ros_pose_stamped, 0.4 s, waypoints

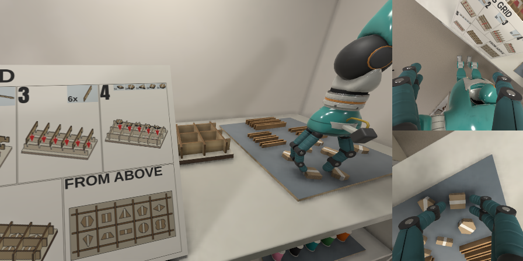R 152 -469 41, 0 0 -100, 82 58 0, 42, tips 0 -30 146, 12 29 146, -12 29 146. L 338 154 454, 0 0 -100, 0 -100 0, 126, tips 0 75 145, 12 -74 147, -12 -74 147. Base. Head -46 25. Camera 171 -66 264, 63 -65 -42, -72 -70 0
right_pose: {position: {x: 0.1519, y: -0.4694, z: 0.0411}, orientation: {x: -0.460, y: -0.888, z: -0.002, w: 0.001}}
right_gripper: {position: 0.0423}
right_thumb: {thumb_x: 0.0000, thumb_y: -0.0303, thumb_z: 0.1456}
right_index: {index_x: 0.0115, index_y: 0.0290, index_z: 0.1464}
right_middle: {middle_x: -0.0115, middle_y: 0.0292, middle_z: 0.1464}
left_pose: {position: {x: 0.3382, y: 0.1541, z: 0.4543}, orientation: {x: -1.000, y: 0.000, z: 0.000, w: 0.000}}
left_gripper: {position: 0.1261}
left_thumb: {thumb_x: 0.0000, thumb_y: 0.0751, thumb_z: 0.1454}
left_index: {index_x: 0.0115, index_y: -0.0741, index_z: 0.1465}
left_middle: {middle_x: -0.0115, middle_y: -0.0741, middle_z: 0.1465}
base: {forward: 0.0000, left: 0.0000, turn_left: 0.000}
head: {pan: -0.798, tilt: 0.438}

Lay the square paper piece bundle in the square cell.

right_pose: {position: {x: 0.1517, y: -0.4702, z: 0.0268}, orientation: {x: -0.460, y: -0.888, z: -0.002, w: 0.001}}
right_gripper: {position: 0.0427}
right_thumb: {thumb_x: 0.0000, thumb_y: -0.0309, thumb_z: 0.1456}
right_index: {index_x: 0.0115, index_y: 0.0294, index_z: 0.1467}
right_middle: {middle_x: -0.0115, middle_y: 0.0295, middle_z: 0.1462}
left_pose: {position: {x: 0.3383, y: 0.1540, z: 0.4542}, orientation: {x: -1.000, y: 0.000, z: 0.000, w: 0.001}}
head: {pan: -0.797, tilt: 0.437}
